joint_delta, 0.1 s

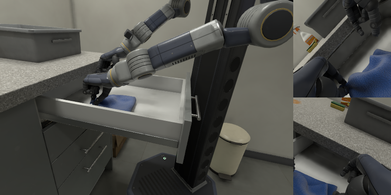R joints -20 -39 1 101 131 35 -80, 296 -211 857, 26 20 -95, 76 -65 7, 23, tips 15 21 125, 15 73 125, 6 43 74, -10 40 66, -22 39 60. L joints 20 -1 -56 64 -116 16 100, 379 -97 816, 26 -25 -93, -47 81 -35, 0, tips 15 -37 124, 17 -52 126, 7 -45 63, -10 -43 56, -22 -42 51. Torso joints 766. Camera 495 420 1067, -49 -77 -41, -85 52 7

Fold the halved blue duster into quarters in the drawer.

R506555484433502498519501t500500500i500500500m500500500r500500500l501500500 L500500500500501500499501t506459477i510542472m500500500r500500500l501501500
